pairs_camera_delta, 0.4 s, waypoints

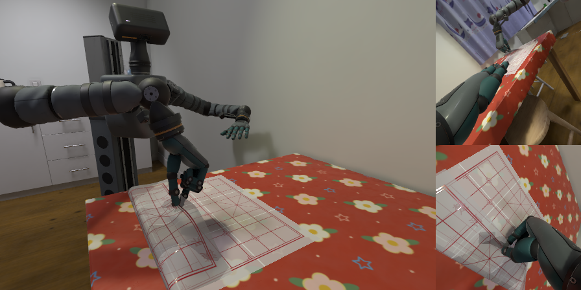R -81 115 490, -17 97 -14, 81 22 55, 0, tips 14 40 125, 16 53 126, 6 44 70, -10 41 62, -21 40 57. L 67 13 949, -10 98 -19, 22 21 95, 29, tips 56 -104 75, 27 -143 97, 5 -153 102, -17 -145 97, -39 -121 88. Camera 978, -1 -96 -26

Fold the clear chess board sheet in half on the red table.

R: position x=+50 y=+1 z=+32 thumb thumb_x=+1 thumb_y=+5 thumb_z=-1 index index_x=+1 index_y=-5 index_z=-1 middle middle_x=+0 middle_y=+0 middle_z=+0 ring ring_x=+0 ring_y=+0 ring_z=+0 little little_x=+0 little_y=+0 little_z=+0 | L: position x=+0 y=+0 z=+0 rotation rx=-0.1 ry=-0.6 rz=+0.1 thumb thumb_x=+0 thumb_y=+0 thumb_z=+0 index index_x=+0 index_y=+0 index_z=+0 little little_x=-1 little_y=-1 little_z=-2
